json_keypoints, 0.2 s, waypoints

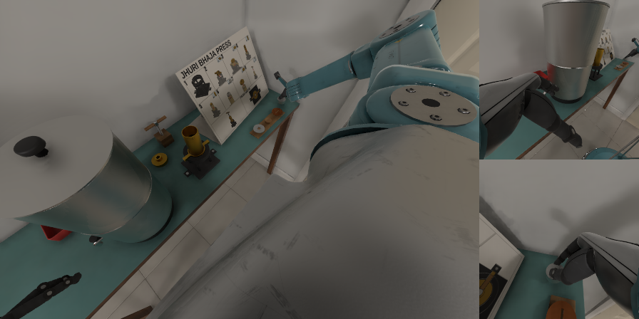R 419 -699 51, 56 -9 -82, -16 -99 0, 0, tips 16 36 124, 16 59 125, 7 44 65. L 313 204 152, -22 -63 -75, -94 33 0, 96, tips 15 12 123, 21 -106 124, 4 -106 125. Base. Camera 129 -53 568, 35 -40 -85, -76 -65 0
{"right": {"points": [351.8, -688.0, 149.5, 420.7, -689.0, 50.7, 417.5, -708.9, 50.7], "thumb": [15.6, 36.4, 123.5], "index": [15.7, 59.2, 124.7], "middle": [6.9, 43.8, 64.8]}, "left": {"points": [339.9, 279.9, 241.1, 258.4, 223.8, 151.8, 367.8, 185.2, 151.5], "thumb": [15.1, 12.0, 123.1], "index": [21.2, -105.6, 124.2], "middle": [4.1, -106.2, 125.3]}, "base": [0.0, 0.0, 0.000]}

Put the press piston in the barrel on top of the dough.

{"right": {"points": [349.3, -668.7, 171.4, 418.1, -661.3, 72.8, 417.2, -681.3, 72.8], "thumb": [17.4, 52.8, 117.7], "index": [18.8, 42.7, 118.3], "middle": [6.9, 44.8, 63.0]}, "left": {"points": [339.7, 280.0, 241.1, 258.3, 223.9, 151.8, 367.7, 185.3, 151.6]}, "base": [-0.1, -0.1, 0.000]}
